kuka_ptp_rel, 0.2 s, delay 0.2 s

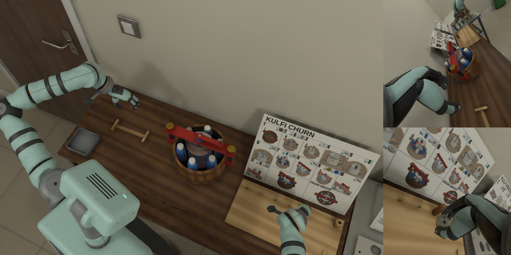R joints 71 91 -75 105 74 -57 79, 544 -416 107, 1 0 -100, 96 -26 1, 23, tips 13 19 104, 18 55 105, 3 55 105. L joints 100 102 -77 112 145 -71 -7, 450 299 294, 0 0 -100, -58 82 0, 42, tips 13 -12 104, 18 -67 105, 3 -66 105. Torso joints 216. Base. Camera 64 -359 1352, 38 33 -86, 61 -79 -4

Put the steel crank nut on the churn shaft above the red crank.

R: PTP_REL {A1 4.73, A2 -1.90, A3 0.35, A4 3.58, A5 3.05, A6 -5.33, A7 2.40}
R: GRIP(8.8)
L: PTP_REL {A1 0.44, A2 0.24, A3 0.27, A4 0.05, A5 0.33, A6 -0.54, A7 0.36}
L: GRIP(41.5)
SET_torso({t1 -2.6})
